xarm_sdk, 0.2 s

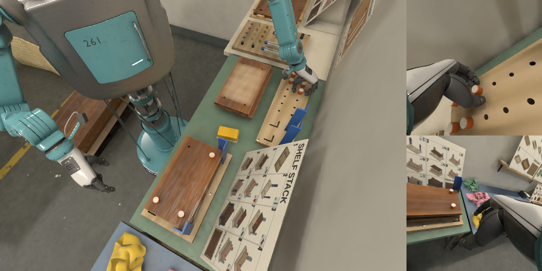R 433 -163 221, -1 25 -97, 100 -1 -1, 47, tips 16 4 125, 16 89 125, 6 44 74. L 336 662 43, 0 0 -100, -63 -78 0, 36, tips 15 -22 124, 24 -72 125, 6 -72 125. Base. Camera 719 62 808, -43 13 -89, 41 91 -6
right.set_servo_cartesian([432.9, -162.8, 221.2, -179.2, -14.4, 89.2])
right.set_gripper_position(415)
right.move_thumb(15.7, 4.5, 124.6)
right.move_index(15.5, 89.2, 125.1)
right.move_middle(5.9, 43.5, 74.1)
left.set_servo_cartesian([336.5, 662.4, 42.9, -180.0, -0.2, -39.1])
left.set_gripper_position(315)
left.move_thumb(15.3, -21.5, 124.4)
left.move_index(24.1, -71.9, 125.2)
left.move_middle(6.0, -72.3, 125.0)
base.move(0.0, 0.0, 0.0)

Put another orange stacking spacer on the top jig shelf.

right.set_gripper_position(414)
right.move_thumb(15.8, 4.3, 124.6)
right.move_index(16.4, 89.0, 125.5)
right.move_middle(5.9, 43.5, 73.8)
left.set_servo_cartesian([336.4, 662.5, 43.1, -180.0, -0.1, -39.1])
left.set_gripper_position(246)
left.move_thumb(15.3, -26.5, 124.4)
left.move_index(24.1, -66.9, 125.2)
left.move_middle(6.0, -68.3, 125.0)
base.move(0.0, -0.1, 0.0)
